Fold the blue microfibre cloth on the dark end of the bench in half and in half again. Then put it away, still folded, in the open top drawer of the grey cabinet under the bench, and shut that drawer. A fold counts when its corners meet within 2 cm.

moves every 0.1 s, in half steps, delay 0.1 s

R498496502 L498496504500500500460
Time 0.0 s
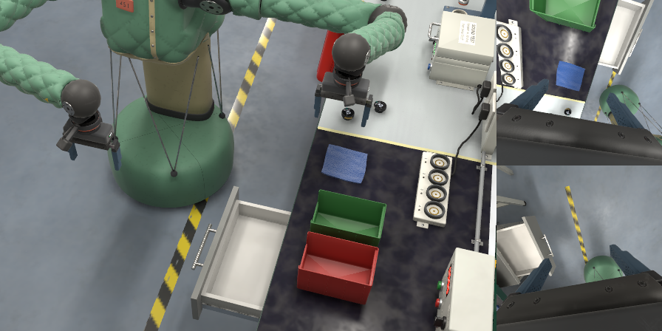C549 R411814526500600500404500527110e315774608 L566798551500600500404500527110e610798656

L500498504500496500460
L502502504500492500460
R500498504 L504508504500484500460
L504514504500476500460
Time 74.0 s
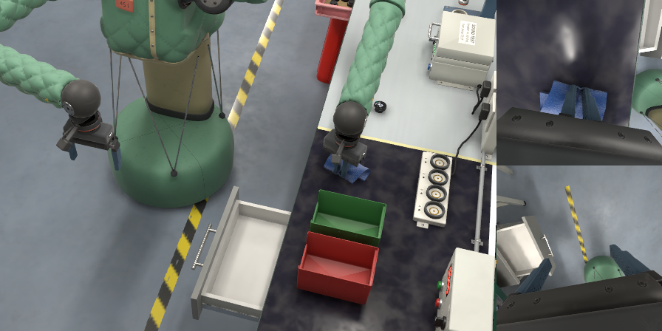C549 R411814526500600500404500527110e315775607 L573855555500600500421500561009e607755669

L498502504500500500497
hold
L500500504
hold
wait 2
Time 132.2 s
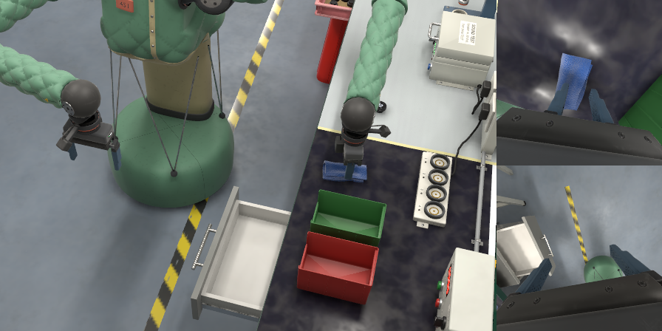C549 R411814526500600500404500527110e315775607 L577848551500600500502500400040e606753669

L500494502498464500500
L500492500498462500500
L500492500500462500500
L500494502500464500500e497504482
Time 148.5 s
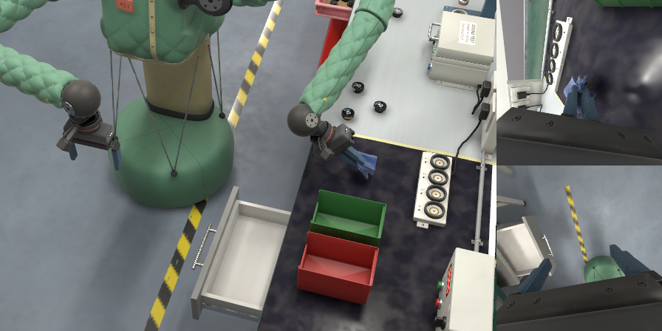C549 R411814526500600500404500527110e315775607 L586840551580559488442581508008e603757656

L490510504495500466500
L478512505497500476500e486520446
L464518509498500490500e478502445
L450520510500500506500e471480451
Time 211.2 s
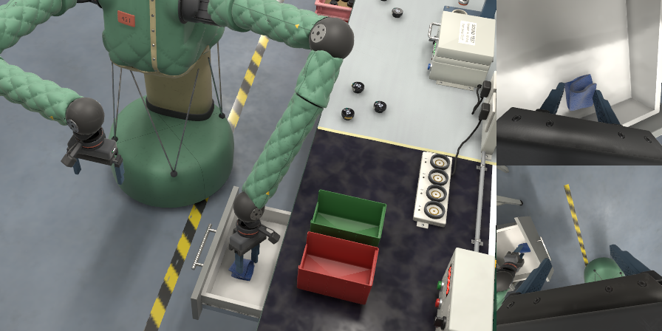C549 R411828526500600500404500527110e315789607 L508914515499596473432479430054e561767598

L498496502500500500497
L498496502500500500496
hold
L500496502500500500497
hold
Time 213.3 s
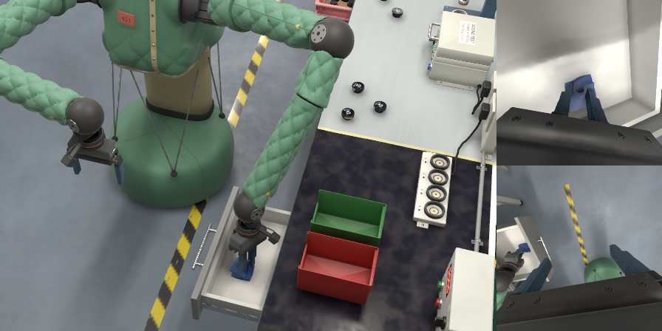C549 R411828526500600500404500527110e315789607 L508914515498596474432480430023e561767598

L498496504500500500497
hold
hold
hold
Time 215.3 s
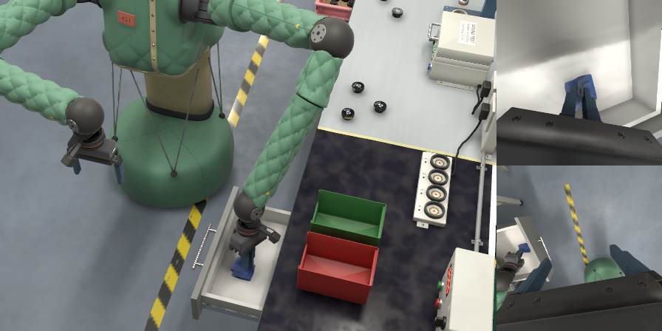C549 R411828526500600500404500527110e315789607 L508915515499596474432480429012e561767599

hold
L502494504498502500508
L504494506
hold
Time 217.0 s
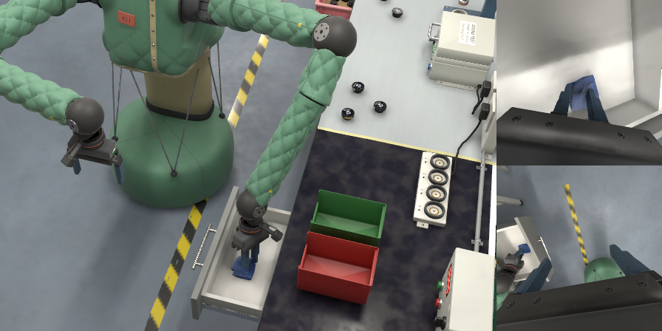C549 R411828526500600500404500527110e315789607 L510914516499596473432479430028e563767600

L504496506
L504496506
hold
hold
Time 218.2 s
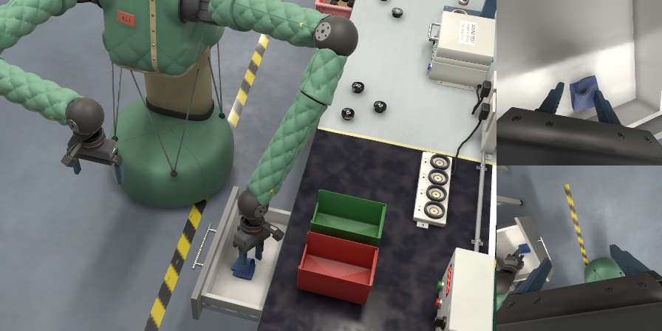C549 R411828526500600500404500527110e315789607 L511914517499596473432479430056e564767601

hold
L498490502
L500482502
L500476502
L500472504e492496496
L498470502e492494496
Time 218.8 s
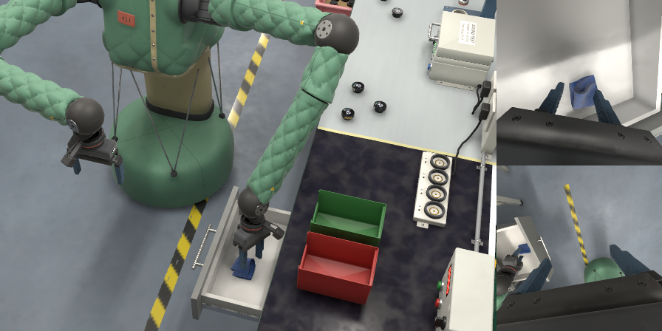C549 R411828526500600500404500527110e315789607 L511912517498596473432479430056e565765602

L498470502
L500480502
L500488502
L500494502
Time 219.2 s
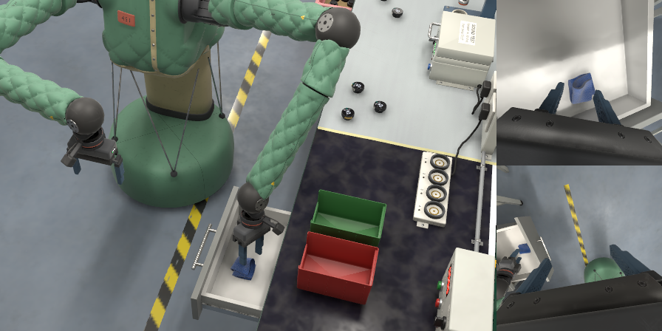C549 R411828526500600500404500527110e315789607 L511907517498596473432479430056e565763604

hold
hold
L498474506
L494454508500502500500
L492456510502514498500
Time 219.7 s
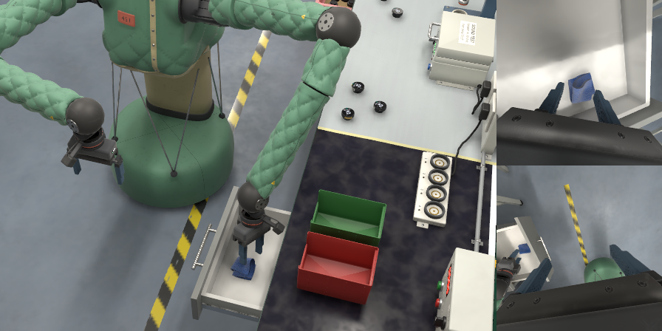C549 R411828526500600500404500527110e315789607 L511904518498596473432479430056e567761606

L492476510506526496500
L494486510508532494500
L494488512508534494500
L492486514506534494500
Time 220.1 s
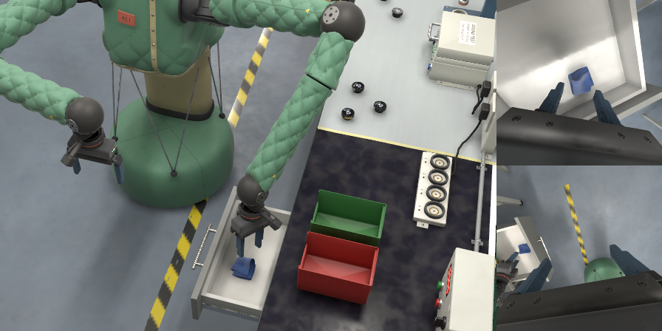C549 R411828526500600500404500527110e315789607 L509900519497597478419484443056e569762608

L492486514506534494500
L492488514508536494500
L492488514508534494500
L492488514508534494500
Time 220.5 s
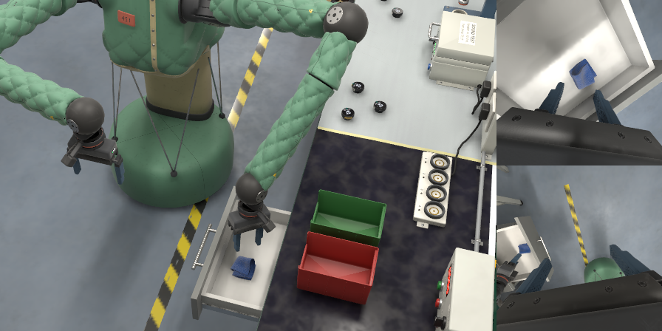C549 R411828526500600500404500527110e315789607 L508898522496599484407490465056e571763609

L492488516508534494500
L492488516508534496500
L492488514508536496500
L492488514508534494500
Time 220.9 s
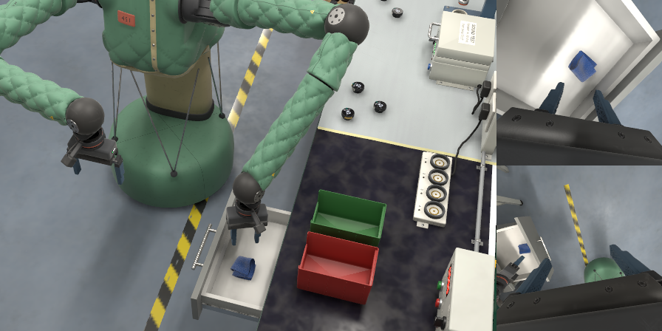C549 R411828526500600500404500527110e315789607 L506896525496599491401495489056e572765609

L492488514506534494500
L492488514506534494500
L494490514508532494500
L494490512506526496500
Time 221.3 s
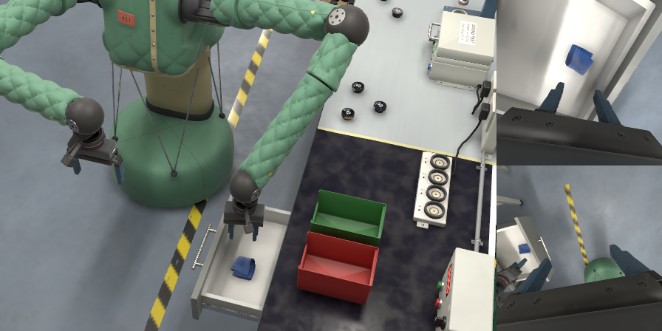C549 R411828526500600500404500527110e315789607 L504894527499600497401499515056e571765609

L494490510504522498500
L498492506502512498500
hold
hold
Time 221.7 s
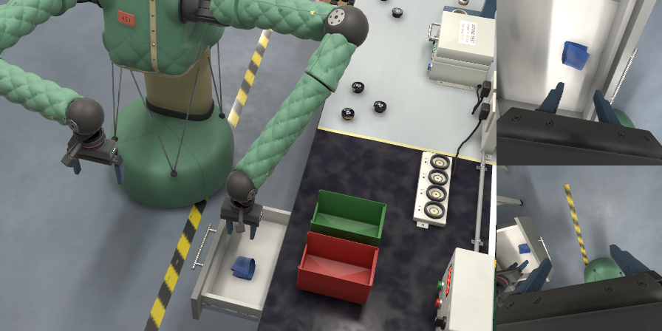C549 R411828526500600500404500527110e315789607 L504893528500600500404500527056e571765608

L477492519498500492460
L451486537495500482460
L425484546493502472460
L415492547493502468465e382454432
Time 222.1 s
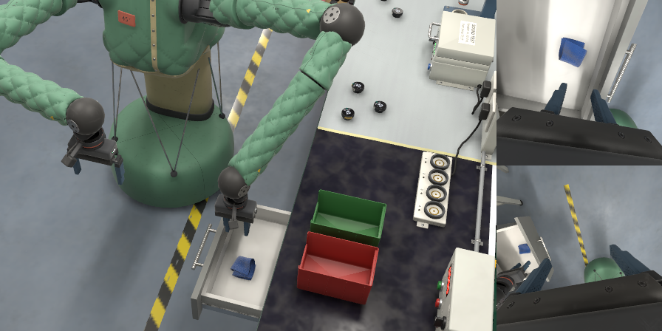C549 R411828526500600500404500527110e315789607 L497892533508600497404509527024e560756603

L409510543491500464500e392500423
R500498502 L417530534491500468500e422552422
L441554520495500480500e452578431
R500496502 L476566507e472572449
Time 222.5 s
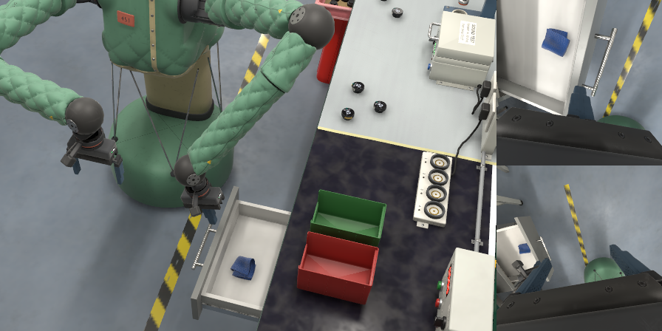C549 R411828526500600500404500527110e316789607 L479896541532594491409533527000e544761590

L502554502498500498500
R500494504 L512532498498500498500
L518510497498500496500
R498496504 L522504497498500496500
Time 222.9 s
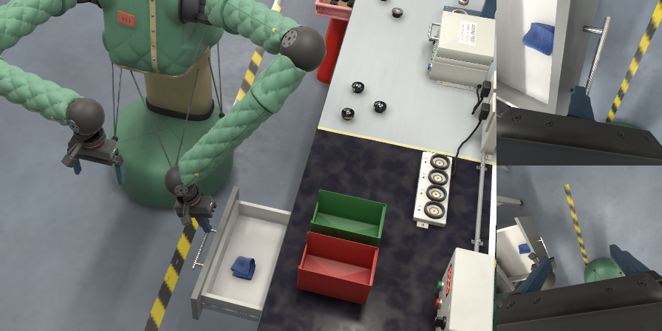C549 R411828526500600500404500527110e315789607 L480907541534593491410536526000e542766586

R498498502 L522500495498500496500
L526496493498500494500
R500498502 L536494491496500490500
L550496488496500486500
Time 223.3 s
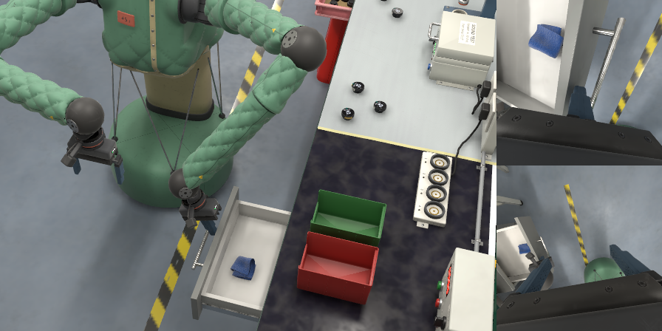C549 R411828526500600500404500527110e315789607 L485907539538592489412539526000e542765587

L565496484495500482500
L573496482495500480500
L575494480495500478500
L575494480495500478500
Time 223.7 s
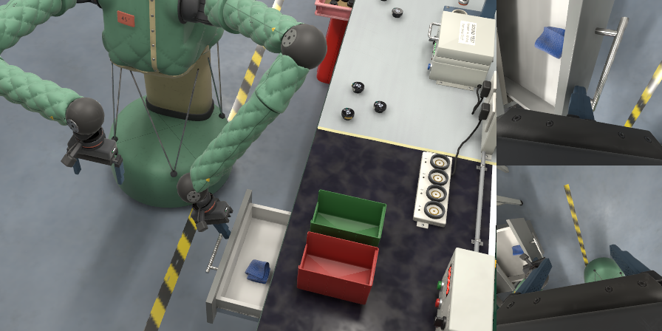C549 R411828526500600500404500527110e315789607 L498908535549586486417551524000e542764588

L571494480493500478500e500520492
L575496480493500478500e524540497
L573496482495500480500e522538497
R500496502 L575496482495500480500e504524492
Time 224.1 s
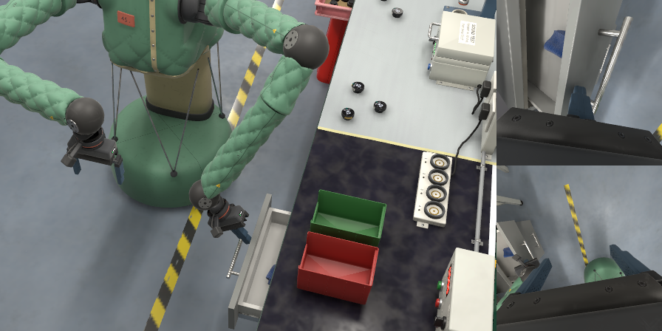C549 R411828526500600500404500527110e315789607 L514907531562577482426564521000e547768588

L569494482495500480500e488516488
L563494484495500482500
L552494486496500486500
L542494489
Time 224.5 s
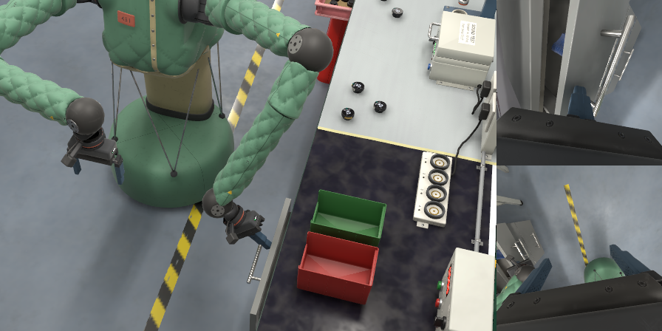C549 R411828526500600500404500527110e315789607 L528907527571567480435574519000e547768588

L538494491498500496500
L536496493
L536496491
L532496493500500498500
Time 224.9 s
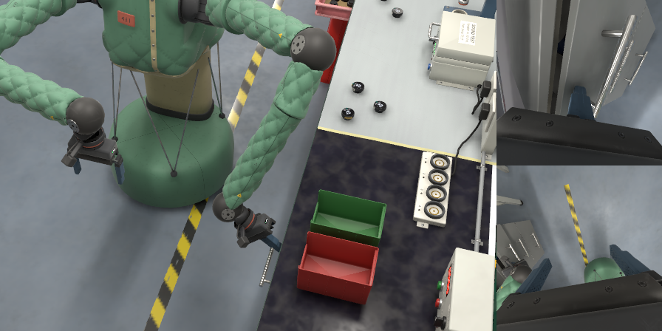C549 R411828526500600500404500527110e315789607 L536907525573565479437576518000e550769590

L522496497
hold
hold
hold
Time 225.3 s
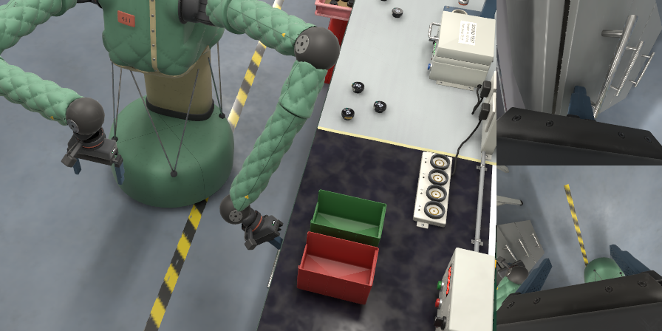C549 R411828526500600500404500527110e315789607 L539907524573565479438576518000e551769591

L502496500
L506496500
L512496498
L514494498
L514494498
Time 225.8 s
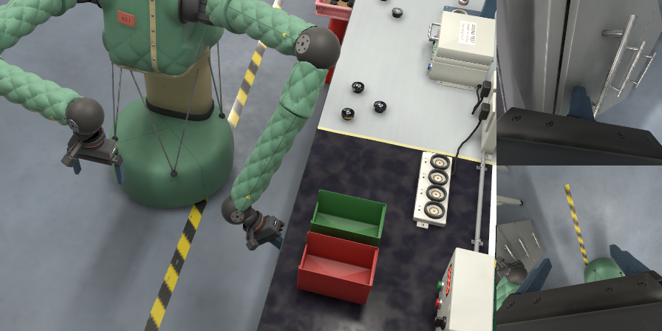C549 R411828526500600500404500527110e315789607 L541907523573565479438576518000e552769591

L510496498
L510496498
L510496498
L510496498
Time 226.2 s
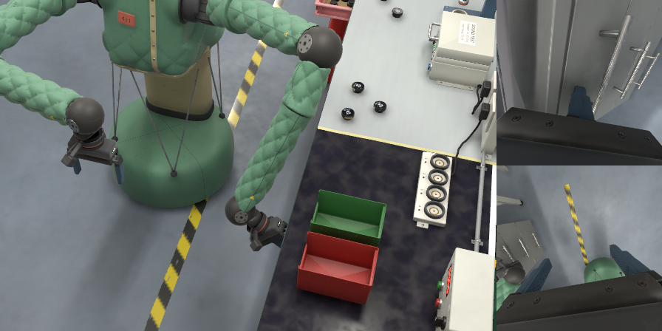C549 R411828526500600500404500527110e315789607 L544907522573565479438576518000e553769592

L510496498
L510494498
L500496502
hold
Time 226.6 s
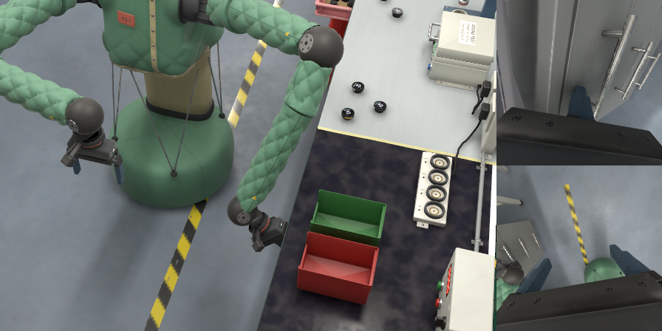C549 R411828526500600500404500527110e315789607 L544907522573565479438576518000e554770592

L498496502
R498496504
L500494502
hold
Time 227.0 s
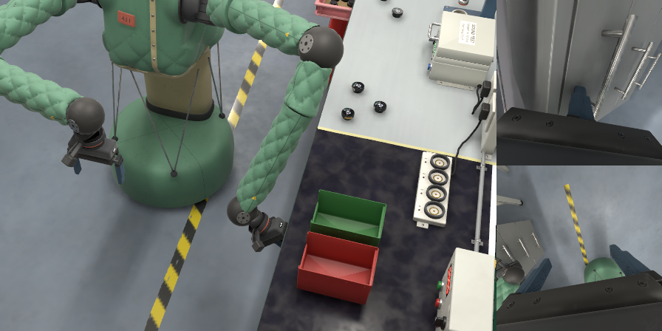C549 R411828526500600500404500527110e315789607 L544907522573565479438576518000e554769592

R500498502
L490494504
L476494507
R498496502 L460490513
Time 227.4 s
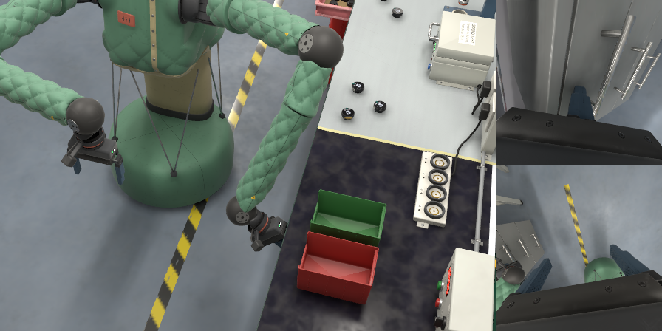C549 R411828526500600500404500527110e315789607 L542907523573565479438576518000e553769592

L449482516
L462480513
L482488507
L496496504
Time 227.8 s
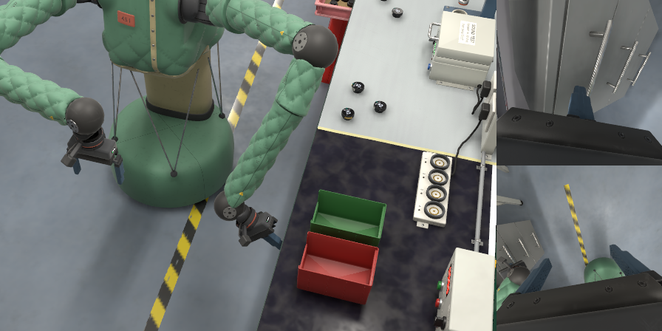C549 R411828526500600500404500527110e315789607 L535905525573565479438576518000e550767591

hold
hold
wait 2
L498494502
hold
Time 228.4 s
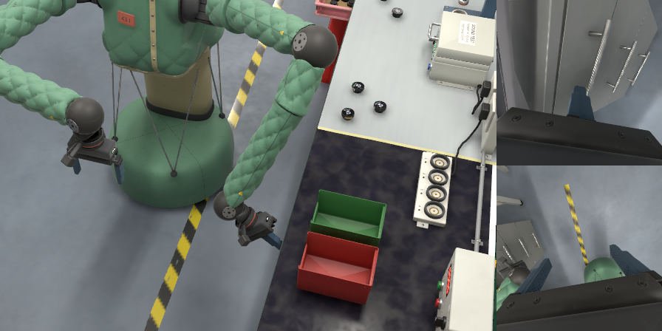C549 R411828526500600500404500527110e315789607 L535905525573565479438576518000e550767590

hold
L472480509500500498540
L443464516500500498540
L431456520498500500540
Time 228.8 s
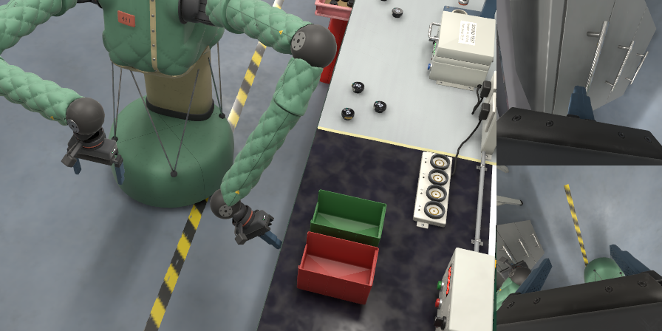C549 R411828526500600500404500527110e315789607 L529901526574564479439577518003e547765590

L437460520500500500540e482500489
L452468515500498500535e504520494
L468478511e506522494
L484486506
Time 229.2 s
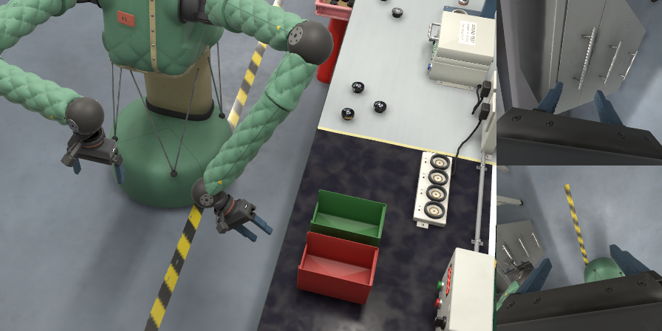C549 R411828526500600500404500527110e315789607 L519895530574564479438576518060e547765590

hold
hold
hold
hold
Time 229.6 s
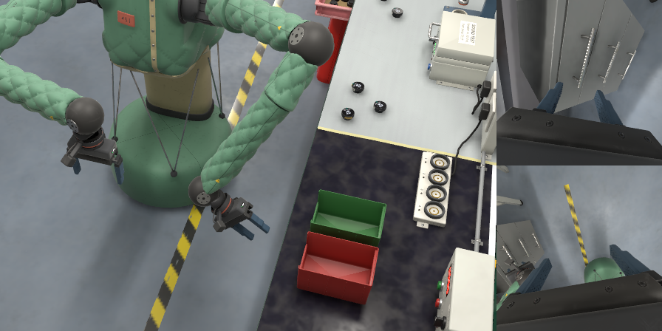C549 R411828526500600500404500527110e315789607 L518895530574564479438577518060e547765590

hold
hold
L502496502
hold
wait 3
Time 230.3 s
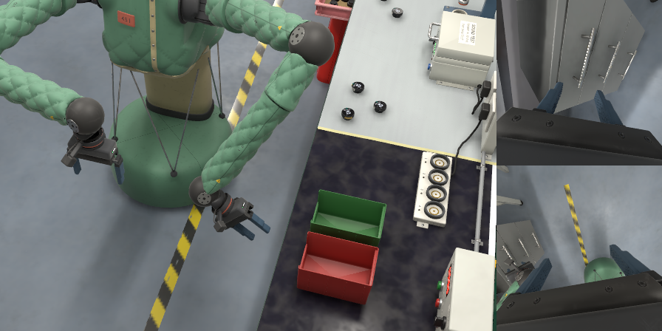C549 R411828526500600500404500527110e315789607 L518895530574564479438577518060e547765590

hold
hold
hold
hold
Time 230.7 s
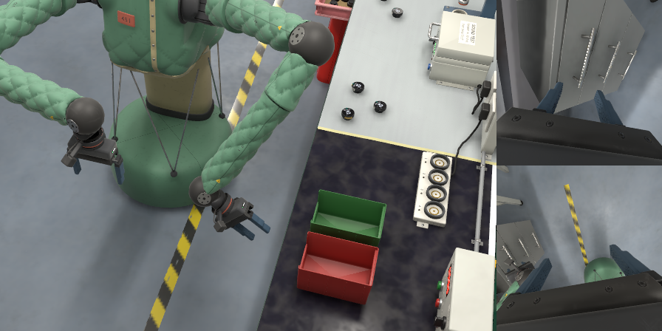C549 R411828526500600500404500527110e315789607 L518895530574564479438577518060e547765590

hold
hold
hold
hold
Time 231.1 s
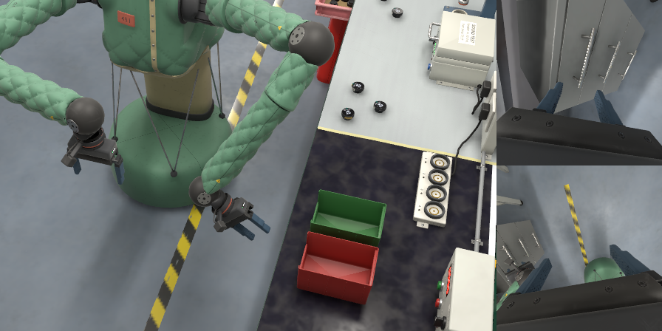C549 R411828526500600500404500527110e315789607 L518895530574564479438577518060e547765590

done
